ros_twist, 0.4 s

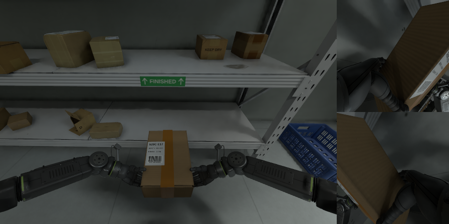R 421 -77 345, -21 97 13, 18 17 -97, 81, tips 12 -17 100, 17 100 96, 3 96 103, -11 94 100, -24 89 85. L 420 81 348, -20 -97 13, -18 17 97, 81, tips 13 14 100, 17 -103 93, 3 -100 100, -11 -97 98, -24 -94 81. Base. Head 0 37. Camera 140 0 875, 80 0 -60, 0 -100 0

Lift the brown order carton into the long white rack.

right_twist: {linear: {x: -0.001, y: 0.000, z: 0.020}, angular: {x: 0.00, y: 0.00, z: 0.00}}
right_gripper: {position: 0.081}
right_thumb: {thumb_x: 0.000, thumb_y: 0.000, thumb_z: 0.000}
right_index: {index_x: 0.000, index_y: 0.000, index_z: 0.000}
right_middle: {middle_x: 0.000, middle_y: 0.000, middle_z: 0.000}
right_ring: {ring_x: 0.000, ring_y: 0.000, ring_z: 0.000}
right_little: {little_x: 0.000, little_y: 0.000, little_z: 0.000}
left_twist: {linear: {x: 0.001, y: 0.000, z: 0.018}, angular: {x: 0.00, y: 0.00, z: 0.00}}
left_gripper: {position: 0.081}
left_thumb: {thumb_x: -0.002, thumb_y: 0.002, thumb_z: 0.000}
left_index: {index_x: 0.000, index_y: 0.000, index_z: 0.000}
left_middle: {middle_x: 0.000, middle_y: 0.000, middle_z: 0.000}
left_ring: {ring_x: 0.002, ring_y: 0.000, ring_z: 0.003}
left_little: {little_x: 0.000, little_y: 0.000, little_z: 0.000}
cmd_vel: {linear: {x: 0.000, y: 0.000}, angular: {z: 0.000}}
head: {pan: 0.00, tilt: 0.00}
